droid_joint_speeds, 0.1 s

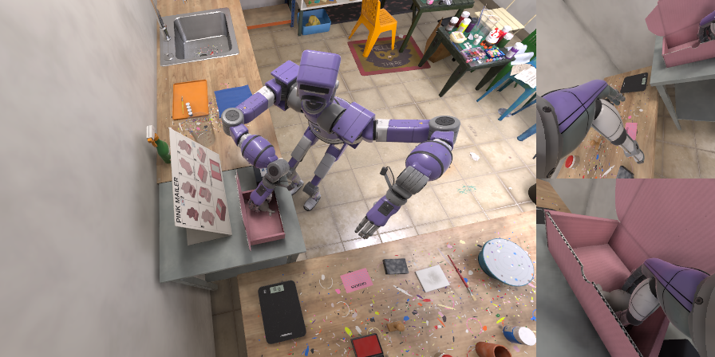R joints 125 7 -94 97 57 -91 99, 526 85 18, 0 1 -100, 99 -14 0, 44, tips 15 14 124, 21 72 125, 4 74 125, -13 67 121. L joints 89 125 -44 120 113 -60 3, 340 456 168, 0 0 -100, -100 0 0, 96, tips 15 12 123, 21 -106 124, 4 -106 125, -13 -107 122. Torso joints 360. Base. Camera 776 397 1065, -31 -33 -89, -69 73 -3

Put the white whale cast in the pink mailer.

[0.00, 0.00, 0.00, 0.00, 0.00, 0.00, 0.00, 0.46, 0.000, -0.041, -0.001, 0.000, 0.053, 0.000, 0.000, 0.051, 0.001, 0.000, 0.058, 0.000, 0.00, 0.00, 0.00, 0.00, 0.00, 0.00, 0.00, 0.00, 0.000, 0.000, 0.000, 0.000, 0.000, 0.000, 0.000, 0.000, 0.000, 0.000, 0.000, 0.000, 0.000, 0.000, 0.000, 0.00]
